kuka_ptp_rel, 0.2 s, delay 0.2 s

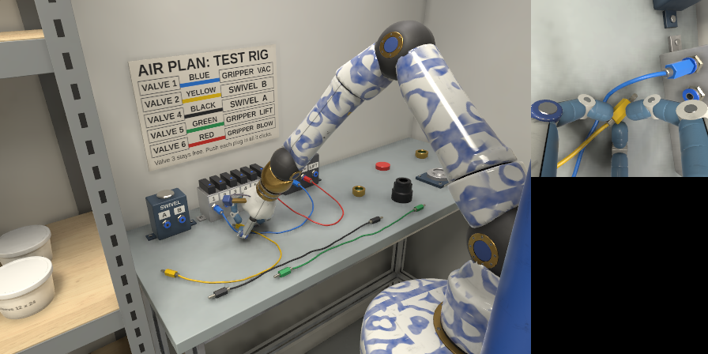R joints 3 41 29 109 84 -7 -45, 595 232 8, 48 32 -82, 82 -50 28, 16, tips 0 -16 131, 14 8 133, -14 8 133. Torso joints 519. Base. Camera -224 462 532, 85 -32 -41, -37 -93 -5

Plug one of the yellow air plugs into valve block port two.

PTP_REL {A1 0.04, A2 -0.01, A3 0.06, A4 0.04, A5 -0.18, A6 -0.03, A7 0.17}
GRIP(0.0)
SET_thumb({thumb_x 0.0, thumb_y 15.6, thumb_z -10.9})
SET_index({index_x -18.8, index_y -11.0, index_z -18.5})
SET_middle({middle_x 18.8, middle_y -10.9, middle_z -19.0})
